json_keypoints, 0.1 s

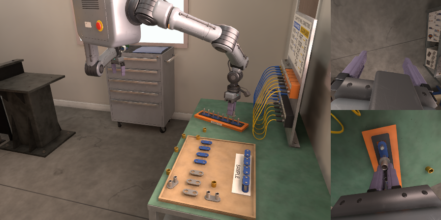R 438 -450 921, -4 0 -100, -100 -4 4, 13. L 361 451 1007, 0 0 -100, 0 -100 0, 94. Base. Camera -777 -1092 1539, 66 63 -41, 68 -73 -2
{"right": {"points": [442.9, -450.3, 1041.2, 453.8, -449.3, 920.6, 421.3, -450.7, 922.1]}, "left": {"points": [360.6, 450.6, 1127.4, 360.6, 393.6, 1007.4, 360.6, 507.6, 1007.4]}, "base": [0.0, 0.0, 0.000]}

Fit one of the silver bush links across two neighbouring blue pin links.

{"right": {"points": [448.5, -450.6, 1032.9, 448.7, -450.4, 912.5, 428.4, -451.2, 914.2]}, "left": {"points": [360.3, 450.3, 1127.6, 360.2, 393.4, 1007.6, 360.3, 507.4, 1007.6]}, "base": [0.0, 0.1, 0.000]}
